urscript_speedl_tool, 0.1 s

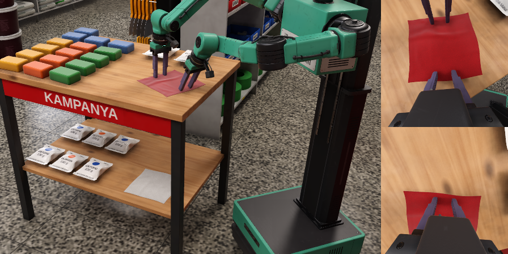R -109 678 1689, -3 100 4, 77 0 63, 36. L -1 676 1558, -30 88 36, 78 1 63, 35. Camera 1502, 1 48 88, 100 -2 0

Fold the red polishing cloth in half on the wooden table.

speedl(in_tool([0.004, -0.001, -0.009, 0.00, 0.00, 0.00]), a=5) # right
rq_move(140) # right
speedl(in_tool([-0.001, -0.001, 0.007, 0.00, 0.00, 0.00]), a=5) # left
rq_move(143) # left
